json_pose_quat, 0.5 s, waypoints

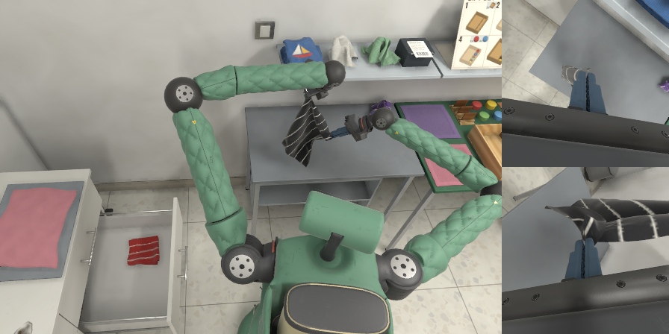R 686 -81 978, 10 77 -63, 8 63 77, 2. L 709 58 1158, 43 25 -86, 54 -84 2, 2. Base. Camera -408 204 2120, 61 3 -79, 10 -99 3
{"right": {"position": [0.686, -0.081, 0.978], "rotation": [0.028, 0.060, 0.902, 0.427], "gripper": 0.002}, "left": {"position": [0.709, 0.058, 1.158], "rotation": [0.062, -0.926, -0.275, -0.253], "gripper": 0.002}, "base": [0.000, 0.000, 0.000]}

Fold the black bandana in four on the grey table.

{"right": {"position": [0.680, -0.056, 0.969], "rotation": [0.031, 0.058, 0.881, 0.468]}, "left": {"position": [0.706, 0.048, 1.171], "rotation": [0.044, -0.933, -0.137, -0.330], "gripper": 0.000}, "base": [0.000, 0.000, -0.001]}
